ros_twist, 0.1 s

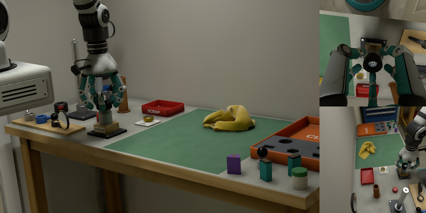R 487 209 95, 0 0 -100, 64 77 0, 59, tips 0 -37 146, 36 -12 147, 22 31 146, -22 30 146, -36 -12 147. Base. Camera -351 -1066 469, 61 75 -25, 76 -65 -8

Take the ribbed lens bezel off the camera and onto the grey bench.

twist: {linear: {x: 0.000, y: 0.000, z: 0.000}, angular: {x: -0.01, y: 0.00, z: -1.93}}
gripper: {position: 0.059}
thumb: {thumb_x: 0.000, thumb_y: 0.000, thumb_z: 0.000}
index: {index_x: 0.000, index_y: 0.000, index_z: 0.000}
middle: {middle_x: 0.000, middle_y: 0.000, middle_z: 0.000}
ring: {ring_x: 0.000, ring_y: 0.000, ring_z: 0.000}
little: {little_x: 0.000, little_y: 0.000, little_z: 0.000}
cmd_vel: {linear: {x: 0.000, y: 0.000}, angular: {z: 0.00}}
